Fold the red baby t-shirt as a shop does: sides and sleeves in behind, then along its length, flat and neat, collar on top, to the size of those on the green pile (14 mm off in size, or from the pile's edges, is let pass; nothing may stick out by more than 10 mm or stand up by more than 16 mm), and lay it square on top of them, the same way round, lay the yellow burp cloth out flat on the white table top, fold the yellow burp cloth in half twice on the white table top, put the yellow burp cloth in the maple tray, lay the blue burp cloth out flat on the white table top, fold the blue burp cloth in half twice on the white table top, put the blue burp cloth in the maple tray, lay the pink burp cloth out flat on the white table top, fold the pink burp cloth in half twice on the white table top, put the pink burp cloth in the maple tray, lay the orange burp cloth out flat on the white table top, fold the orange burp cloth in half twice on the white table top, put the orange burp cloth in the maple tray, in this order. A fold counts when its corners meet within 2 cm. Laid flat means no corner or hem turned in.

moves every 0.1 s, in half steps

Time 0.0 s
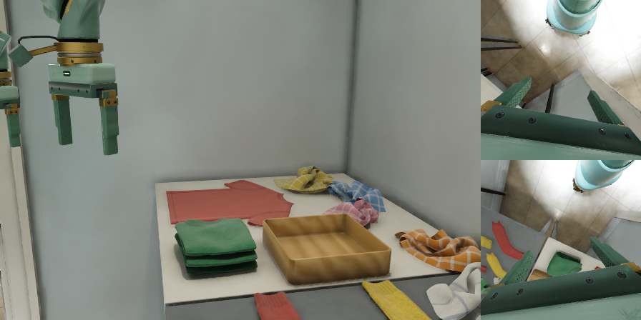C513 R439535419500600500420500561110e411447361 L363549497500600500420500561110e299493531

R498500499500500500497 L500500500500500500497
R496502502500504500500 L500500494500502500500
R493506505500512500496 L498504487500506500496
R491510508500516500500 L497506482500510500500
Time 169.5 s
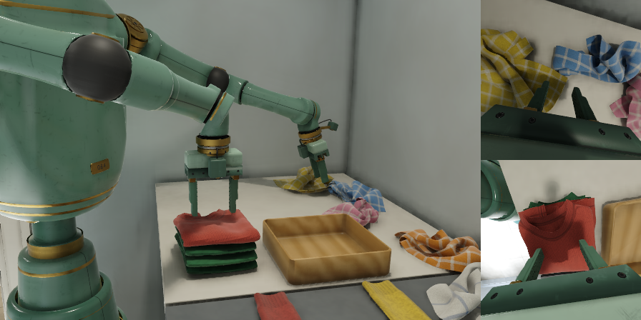C513 R486579463500600500596500529070e450503404 L563591572529595506522500402045e481519590

R499508483501484498500
R498504490500492500500
hold
R500500500500500500500
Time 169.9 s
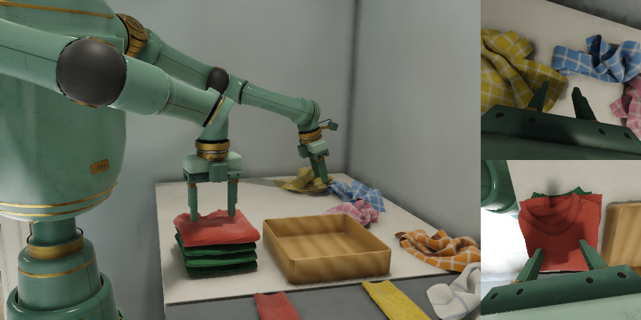C513 R486580461500600500593500536070e449504403 L563591572529595506522500402045e481519590

hold
R500502500
R499516502
R499528502
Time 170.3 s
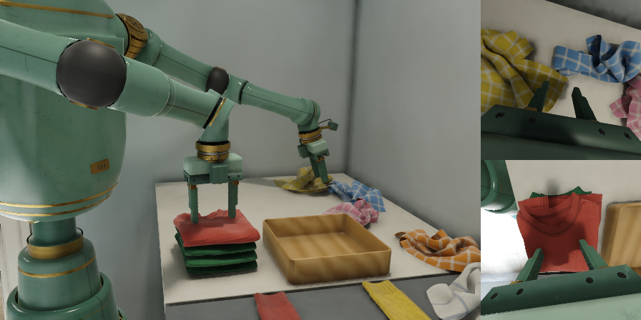C513 R486582461500600500593500536070e449506403 L563591572529595506522500402045e481519590

R498520499
R498508499
hold
hold
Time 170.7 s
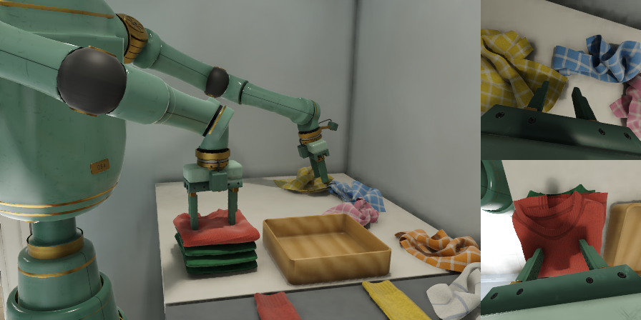C513 R486585461500600500593500536070e448507403 L563591572529595506522500402045e481519590

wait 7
R499502502
hold
R499500504
hold
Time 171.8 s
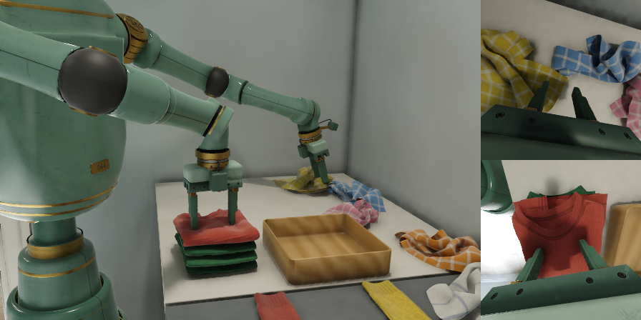C513 R486585462500600500593500536070e449507404 L563591572529595506522500402045e481519590

R500500506500502500500
R499500507
R499500507
R499500507
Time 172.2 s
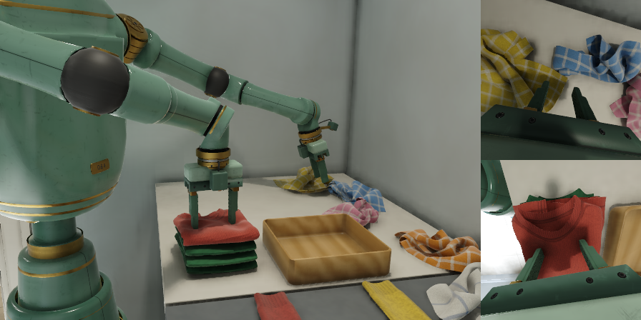C513 R486585463499600500593501535070e449507405 L563591572529595506522500402045e481519590

R498500509501502498500
R498500509
R499500507500502500500
R499500507
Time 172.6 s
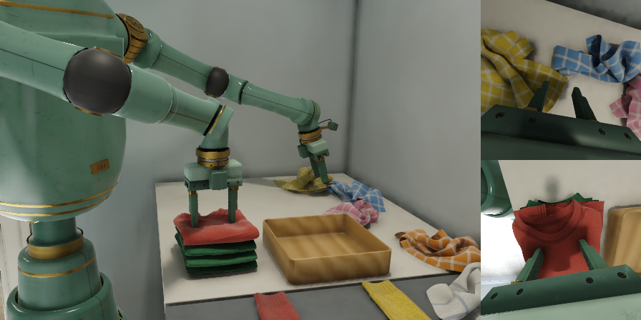C513 R486585464500600500594500534070e449508406 L563591572529595506522500402045e481519590

R499500507
R500500506
hold
R500500503
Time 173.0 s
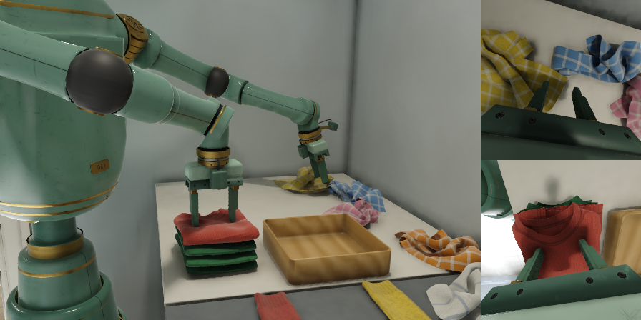C513 R486585466500600500594500534070e450508407 L563591572529595506522500402045e481519590

hold
hold
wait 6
R500492500
R500486500500498500500
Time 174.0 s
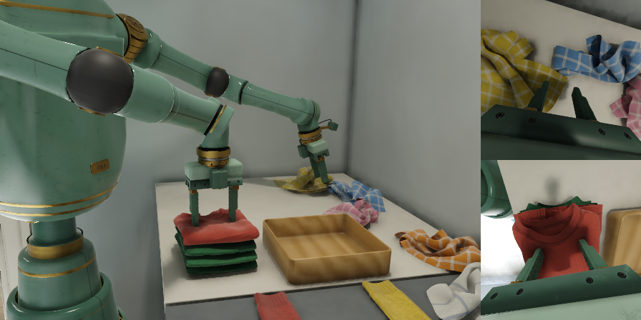C513 R486584466500600500594500534070e450507407 L563591572529595506522500402045e481519590

R499482502500496500500
R499480502500496500500
R497478500500496500500
R497476500500494500500
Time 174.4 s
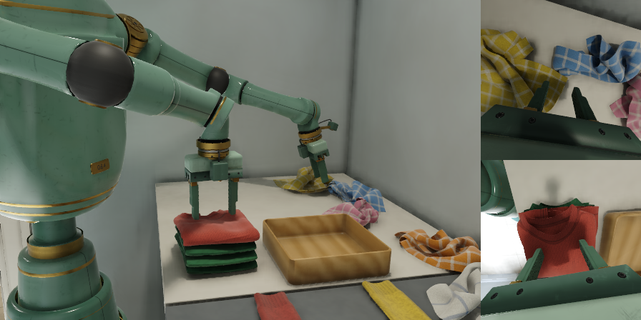C513 R486580466500600500593500537070e450505406 L563591573529595506522500402045e481519590

R499478502500490500500
R499480502500486500492
R497480500500480500500
R493480502500472500486
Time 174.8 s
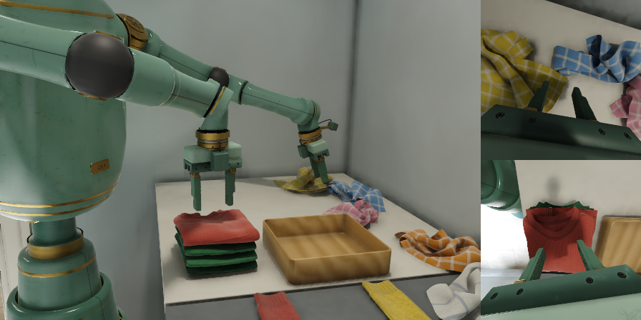C513 R486576466500600500589500545062e451502406 L563591573529595506522500402045e481519590

R489482504500468500500
R486482504500468500493
R483482504500468500500
R482482503500470500494
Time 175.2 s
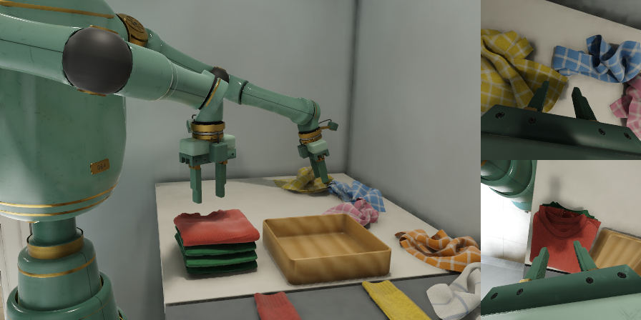C513 R484572467500600500576500565049e450500404 L563591572529595506522500402045e481519590

R481484504500470500500
R478486505500470500495
R478488505499472502500
R478488505499474502500
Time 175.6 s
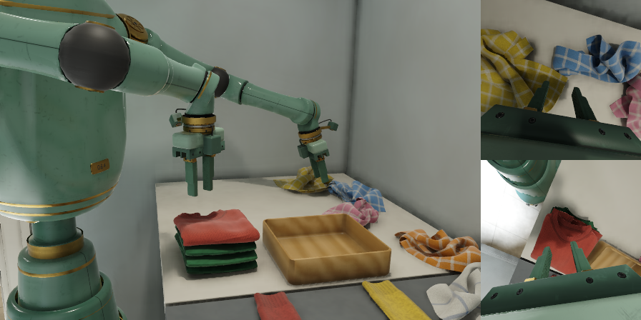C513 R479568468500600500557500582038e450499403 L563591572529595506522500402045e481519590

R478490505500476500500
R477494502500478500492
R479496503502480501500
R483496504502484501500
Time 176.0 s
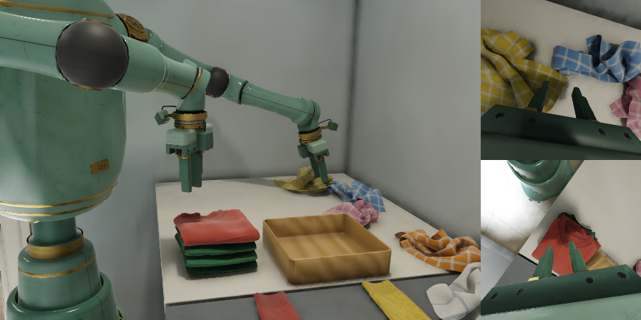C513 R474567469500600500541500591030e450499402 L563591572529595506522500402045e481519590

R490498502500492500500
hold
hold
R498498499
R497500500
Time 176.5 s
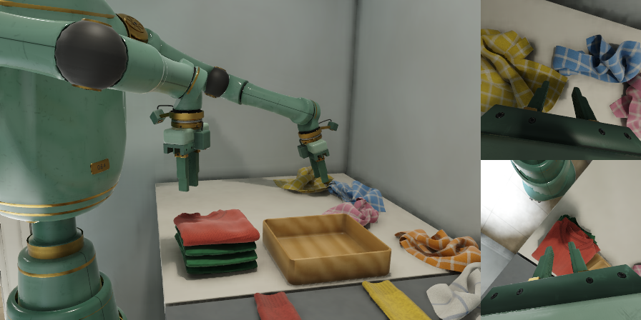C513 R473567469500600500538500592030e449499401 L563591572529595506522500402045e481519590

R499506502
R500514503
R499520504
R499522504500498500500e499524507
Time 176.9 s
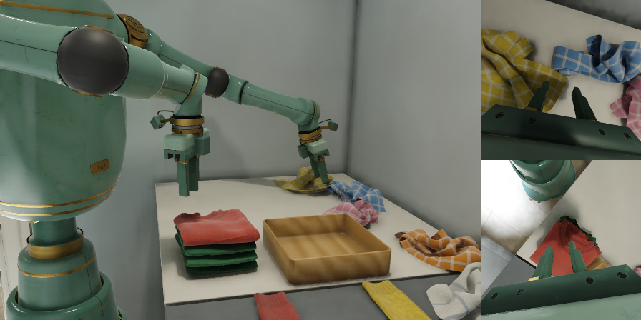C513 R473570470500600500538500592030e449501402 L563591572529595506522500402045e481519590

R500524503
R500528503
R500530503
R500530503
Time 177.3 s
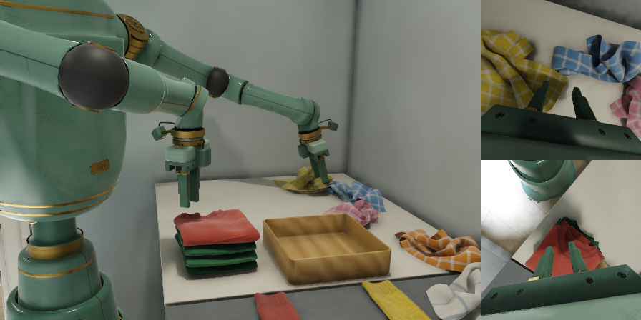C513 R473577470500600500537500593030e449506404 L563591572529595506522500402045e481519590

R500528500
R499528502
R499524502499500502500
R499522502
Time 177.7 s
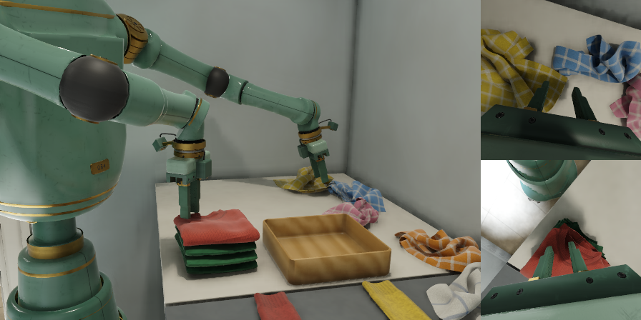C513 R473583471499600500537501593030e448510405 L563591572529595506522500402045e481519590

R500520503
R502516501
R500508500
hold
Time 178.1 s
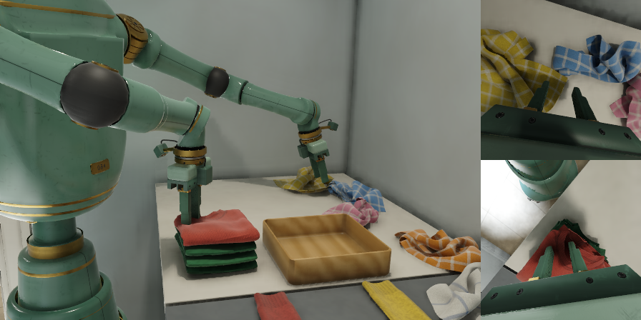C513 R473586471499600500537501593030e448512406 L563591572529595506522500402045e481519590

hold
R500500500500500497495
hold
R499498502500500500500
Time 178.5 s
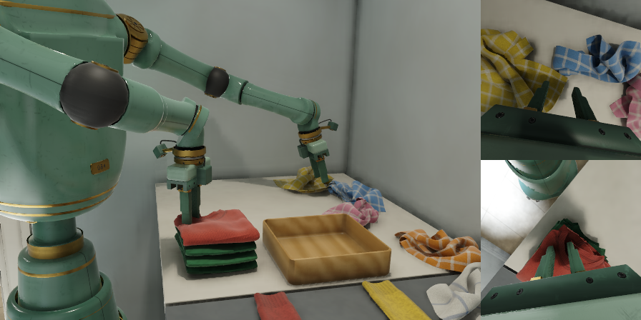C513 R474586471500600499537501593025e448512406 L563591572529595506522500402045e481519590

hold
hold
R498500499500500500495
hold
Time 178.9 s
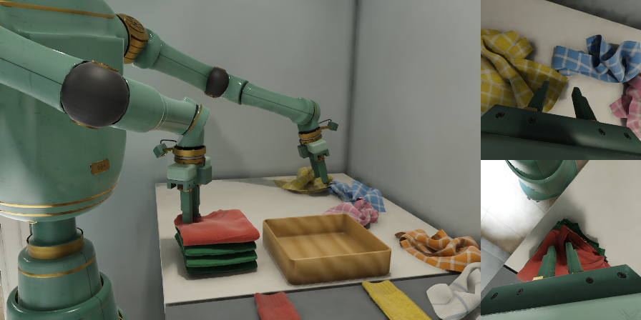C513 R474585471500600499537501593020e448512406 L563591572529595506522500402045e481519590

R499500502
hold
hold
R500500500500500500495
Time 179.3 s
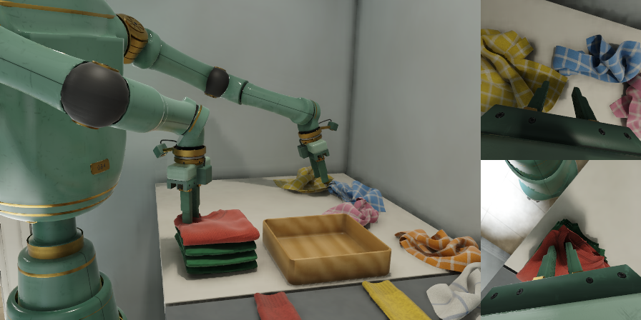C513 R474586471500600499537501593015e448512406 L563591572529595506522500402045e481519590

hold
hold
hold
R498498499500500500495
hold
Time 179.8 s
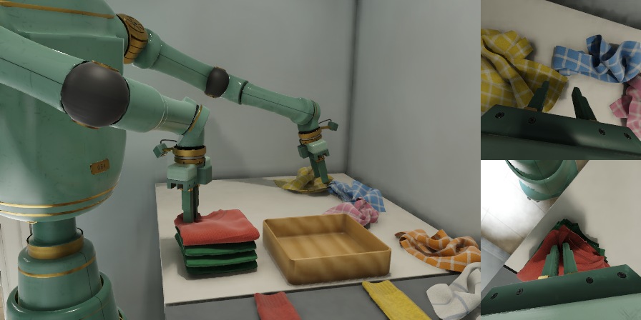C513 R473585471500600499537501593010e448512406 L563591572529595506522500402045e481519590

R500500500
hold
hold
R499500502500500500497
hold
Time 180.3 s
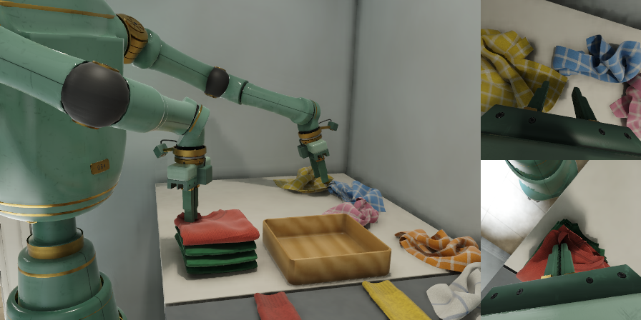C513 R474586471500600499537501593004e448512406 L563591572529595506522500402045e481519590

R500500500500500500504
R500498500500500500495
hold
hold
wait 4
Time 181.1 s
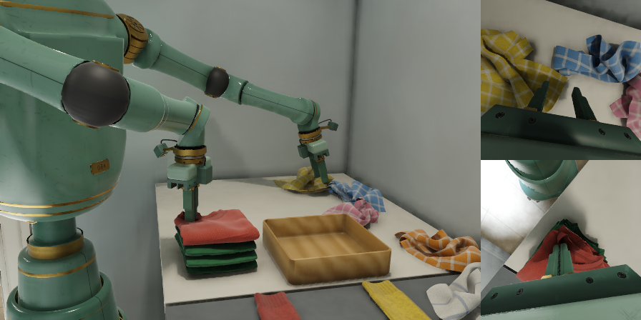C513 R474585471500600499537501593002e448512406 L563591572529595506522500402045e481519590

R499496502
R500492503
R500488506
R501488508
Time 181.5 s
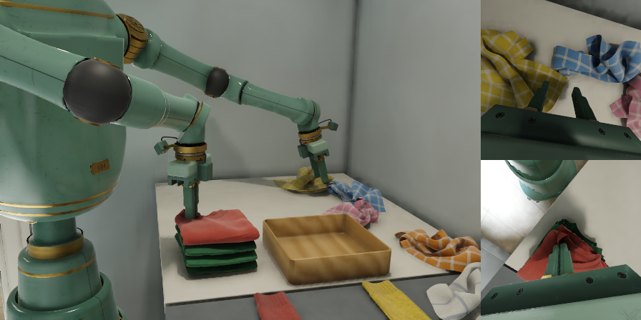C513 R474584472500600499537501593002e449511407 L563591572529595506522500402045e481519590

R501490511
R502494513
hold
hold
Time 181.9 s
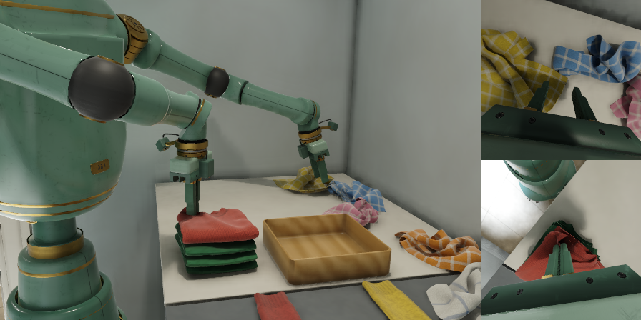C513 R474583474500600499537501593002e450510409 L563591572529595506522500402045e481519590

hold
hold
R498500499500500500515
R498500499500500500518
hold
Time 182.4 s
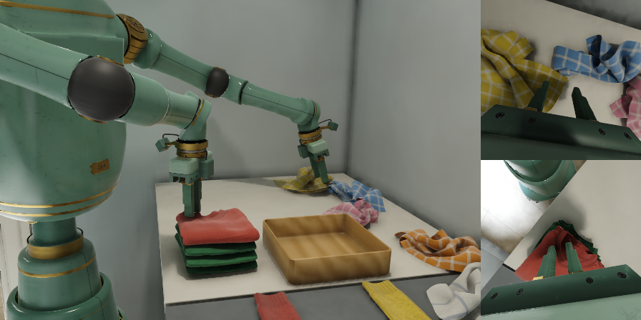C513 R474583474500600499537501593020e450511408 L563591572529595506522500402045e481519590

R500496500
R499484502
R497470503
R498454506
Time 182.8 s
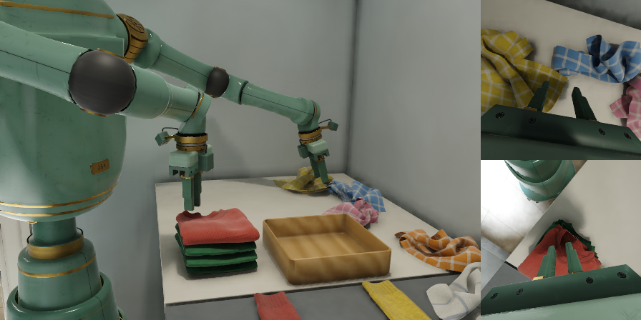C513 R474578474500600499537501593020e450508408 L563591572529595506522500402045e481519590

R496442507
R492444509
R492454509
R495474506e501488498
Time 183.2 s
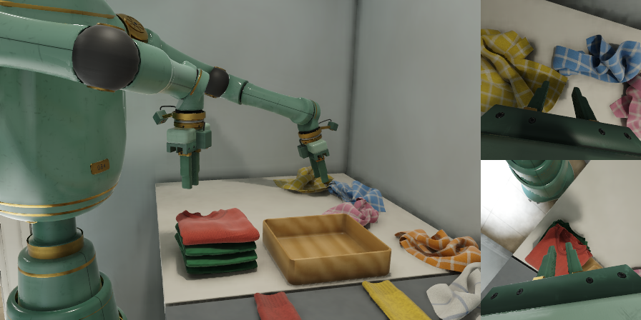C513 R473567476500600499537501593020e452500408 L563591573529595506522500402045e481519590

hold
hold
hold
L500506500
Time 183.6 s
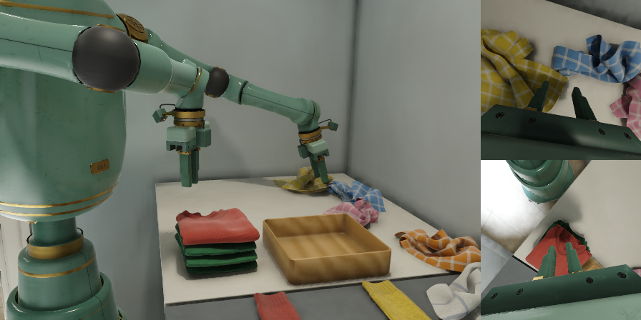C513 R473567476500600499537501593020e452500408 L564592572529595506522500402045e481519590

L501542498
L501574498
L500558497
L500520500
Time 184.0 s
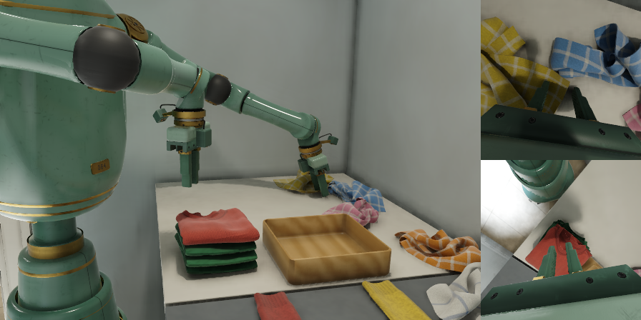C513 R473567476500600499537501593020e452500409 L564602572529596507522500402045e482524584

L497506500
hold
L497504500
hold
R500498500
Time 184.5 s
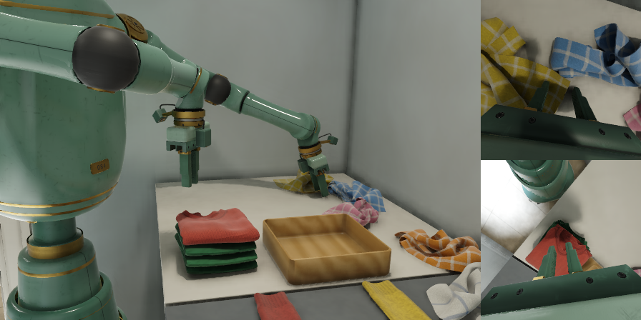C513 R473567476500600499537501593020e452500409 L564602572529595507522500402045e482524584

hold
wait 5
L497504500500500500496
hold
hold
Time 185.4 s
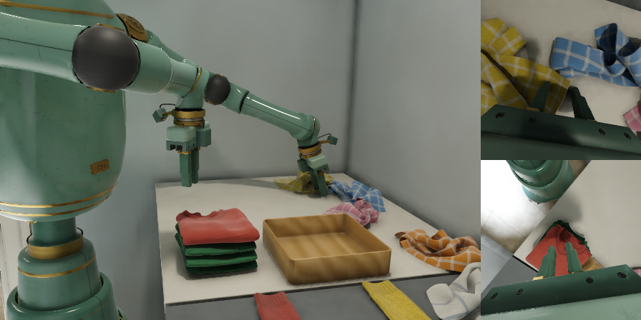C513 R473567476500600499537501593020e452500408 L564602572530595507522500402041e482524584

hold
L498504499499500502495
hold
L498504499499500502495
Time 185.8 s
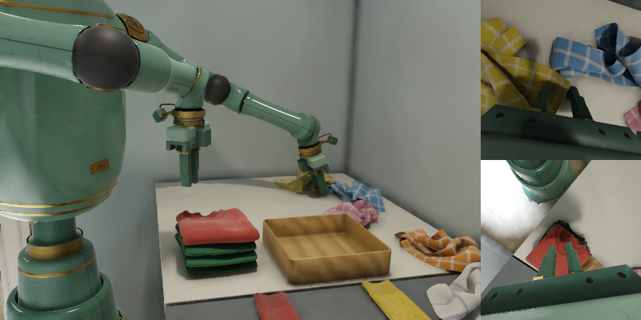C513 R473567476500600499537501593020e452500408 L564602572529595507522501402031e482524584

hold
L498504499498500499496
hold
L498504499500500500495
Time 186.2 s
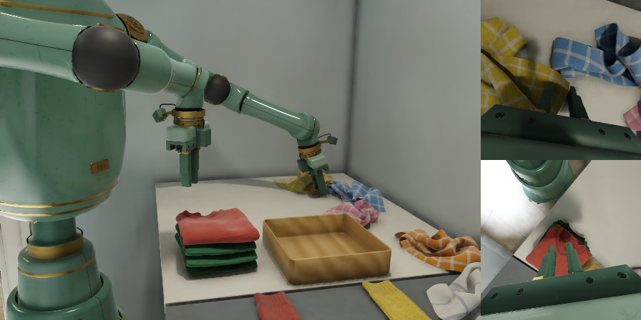C513 R473567476500600499537501593020e452500408 L564602572529595507522500402022e482524584

hold
hold
hold
L498504499497500500495
hold
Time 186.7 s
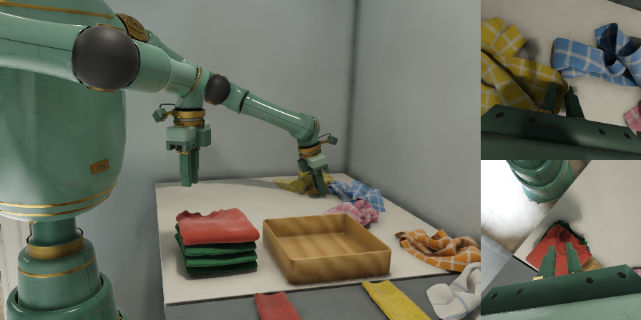C513 R473567476500600499537501593020e452500408 L564602572529595507522500402017e482524584

L498504499500500500496
hold
hold
hold
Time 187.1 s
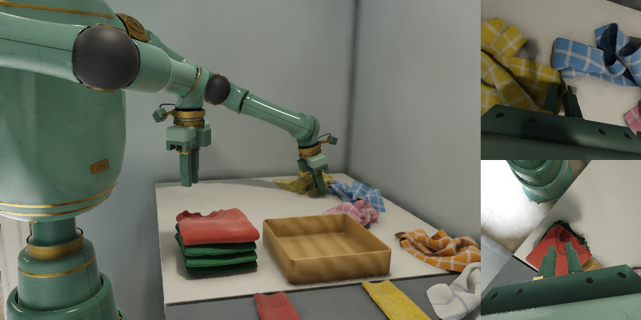C513 R473567476500600499537501593020e452500408 L564602572529595507522500402014e482524584

L500504497499500502496
hold
L498504499500500500497
hold
